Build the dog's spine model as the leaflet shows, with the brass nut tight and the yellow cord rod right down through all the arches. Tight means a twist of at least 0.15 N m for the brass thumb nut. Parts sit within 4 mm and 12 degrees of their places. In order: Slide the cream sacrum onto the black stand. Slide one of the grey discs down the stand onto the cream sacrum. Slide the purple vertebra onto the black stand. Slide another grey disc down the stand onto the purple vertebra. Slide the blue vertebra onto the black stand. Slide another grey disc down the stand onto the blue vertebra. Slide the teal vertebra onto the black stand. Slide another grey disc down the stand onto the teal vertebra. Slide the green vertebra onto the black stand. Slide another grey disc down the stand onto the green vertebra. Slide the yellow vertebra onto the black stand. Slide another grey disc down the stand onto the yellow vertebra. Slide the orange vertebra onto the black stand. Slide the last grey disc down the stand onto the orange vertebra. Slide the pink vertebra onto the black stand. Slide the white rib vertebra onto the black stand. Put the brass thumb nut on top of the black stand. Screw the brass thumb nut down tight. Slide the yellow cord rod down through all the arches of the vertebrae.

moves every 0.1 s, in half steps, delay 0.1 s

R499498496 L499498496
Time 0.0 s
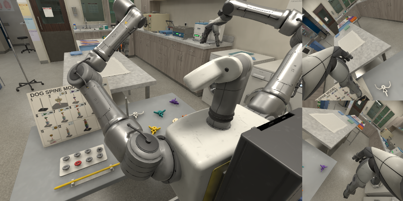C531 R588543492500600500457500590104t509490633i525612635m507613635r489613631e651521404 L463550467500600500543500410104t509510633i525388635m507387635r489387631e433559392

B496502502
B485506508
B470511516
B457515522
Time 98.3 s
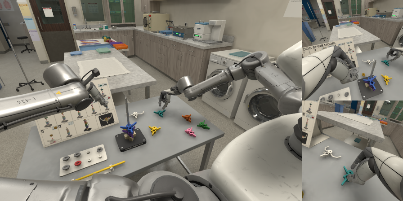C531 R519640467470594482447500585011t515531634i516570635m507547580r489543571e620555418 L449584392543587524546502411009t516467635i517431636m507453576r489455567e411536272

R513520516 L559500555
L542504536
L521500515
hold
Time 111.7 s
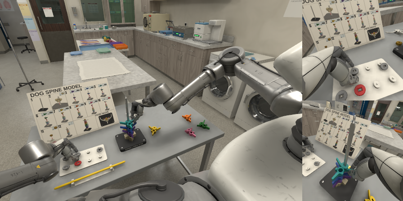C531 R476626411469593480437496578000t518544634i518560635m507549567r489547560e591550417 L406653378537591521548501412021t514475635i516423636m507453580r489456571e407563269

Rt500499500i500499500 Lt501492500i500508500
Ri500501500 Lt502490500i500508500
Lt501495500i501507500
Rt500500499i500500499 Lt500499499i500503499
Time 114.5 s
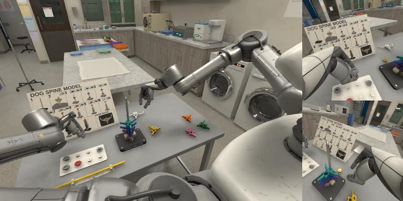C531 R488601421469593479435496576011t515531635i517569635m507547580r489544571e606526412 L421618385537591521548501412009t515468634i517432635m507453576r489455567e410542268

R521380503500494498500e514396449 L565400528
R542390508500494498500 L566398530500498500500
R573420513502494498500 L566400530
R598450519502494498500 L567402528
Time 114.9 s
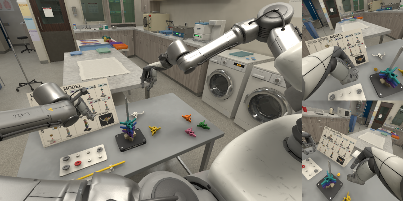C531 R496579423471593478432496573011t515531635i517569635m507547580r489544571e614508402 L434597391536591522549501413009t515468634i517432635m507453576r489455567e412534271

R617476522500494498500e595488475 L574408533
R625490525500494498500e601502476 L583422537500500500500e516464550
R630500526500494498500e606516477 L592450542e517472566
R631502524499494496500e605528475 L596478541502500500500e514484575
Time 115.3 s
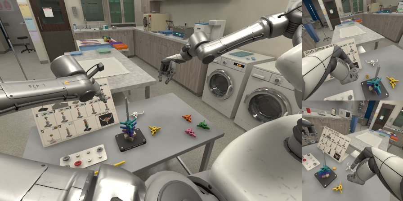C531 R518576428472593477429496571011t515531635i517569635m507547580r489544571e631507398 L448582398537590522549501413009t515468634i517432635m507453576r489455567e414528277

R625502523499494496500e597532474 L578496534e512494565
R619502522499494496500e589536474 L552502522
R619502522497494496500e584538470 L526502508
R621502521497494496500e580540467
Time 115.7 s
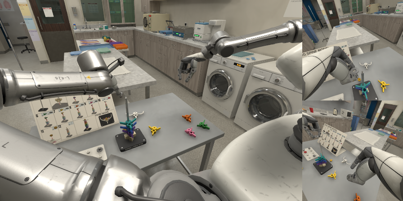C531 R547576434474593475426497567011t515531635i517569635m507547580r489544571e658515390 L462582405536590522549502413009t515468634i517432635m507453576r489455567e416526291

R623506521499494496500e573542464
R619518522499494496500e561540466
R600548520499494496500e545536477
R576580516499492496500e525532494
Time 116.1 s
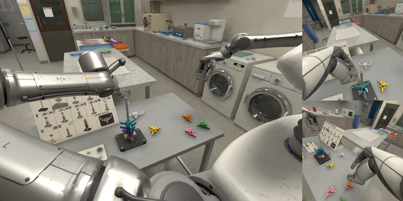C531 R569579438475593475424497565011t515531635i517569635m507547580r489544571e671522383 L463582404537590522549502413009t515468634i517432635m507453576r489455567e416526290

R544606509499492496500e506526511
R519620503500494498500e490524526
R504624497500494498500e479522534
R501626496e472526541
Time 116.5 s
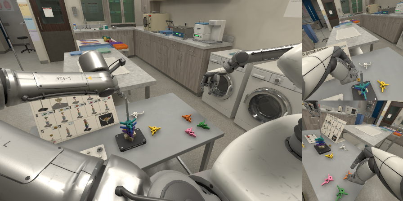C531 R577602440477594473421499561011t515531635i517569635m507547580r489544571e674528384 L462582405537590522549502413009t515468634i517432635m507453576r489455567e416526291

R502626498502496498500e469530545
R504624497502494498500e467538548
R514622500e474548543
R527614504500496500500e487558532
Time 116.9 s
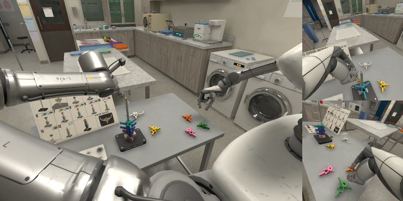C531 R578628440480594472418500557011t515531635i517569635m507547580r489544571e668535392 L462582405537590522549502413009t515468634i517432635m507453576r489455567e416526290

R535582505500496500500e499552518 L502498498
R535548505e507536505
R520518501e504516501
R506504499502500500500
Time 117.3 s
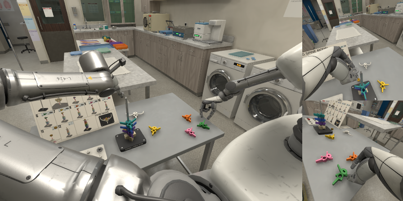C531 R585644441481594471417500556011t515531635i517569635m507547580r489544571e668544396 L463582405537590522549502413009t515468634i517432635m507453576r489455567e416526291

hold
hold
hold
hold
R499496496 L499498496
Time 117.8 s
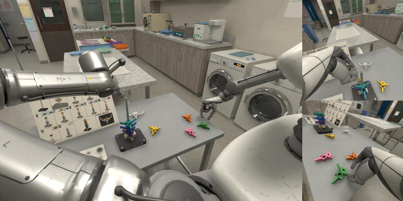C531 R585644441481594471417500555011t515531635i517569635m507547580r489544571e668545396 L463582405537590522549502413009t515468634i517432635m507453576r489455567e416526291

R497496496
hold
hold
hold
L513500504500498500500
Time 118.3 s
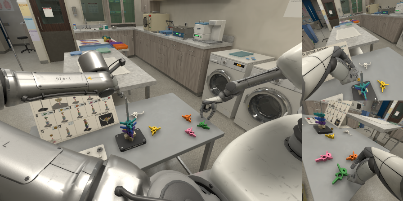C531 R584644441481594471417500555011t515531635i517569635m507547580r489544571e668545396 L462582405537590522549502413009t515468634i517432635m507453576r489455567e416526290

L526502510500496498500
L526504512498496498500
L522506511
L511510504500498500500
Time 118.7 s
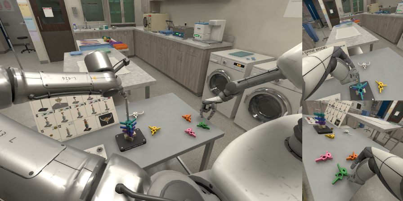C531 R584644441481594471417500555011t515531635i517569635m507547580r489544571e668545396 L467583407537590522551500414009t515468634i517432635m507453576r489455567e418526296

L504514499
L499516496
L499516496
L500518498
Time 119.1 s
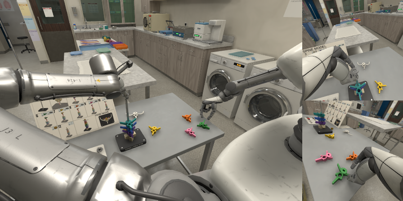C531 R584644441481594471417500555011t515531635i517569635m507547580r489544571e668545396 L468586408537590523552500414009t515468634i517432635m507453576r489455567e417528297

L500522498
L499522496
L499516496
L500508498
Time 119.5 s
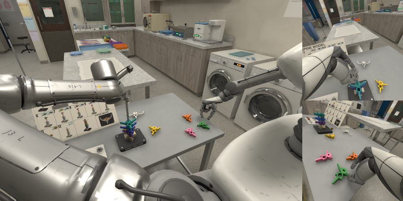C531 R584644441481594471417500555011t515531635i517569635m507547580r489544571e668545396 L468590408537590523552500414009t515468634i517432635m507453576r489455567e416530298

hold
hold
hold
Re500510502
Re512524496
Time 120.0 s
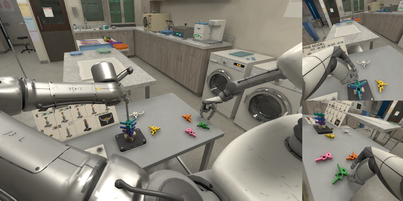C531 R584644441481594471417500555011t515531635i517569635m507547580r489544571e668545396 L468591408537590523552500414009t516468634i517432636m507453576r489455567e416531298

Re519538493
Re523542490
Re521544491
Re520544489
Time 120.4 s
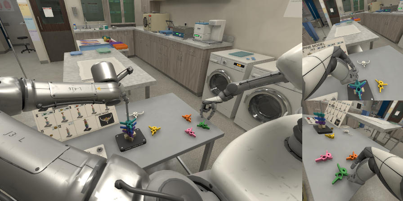C531 R584644441481594471417500555011t515531635i517569635m507547580r489544571e673553393 L468591408537590523552500414009t516468634i517432636m507453576r489455567e416531298

Re518546489
Re515548492
Re513546492
Re513552492
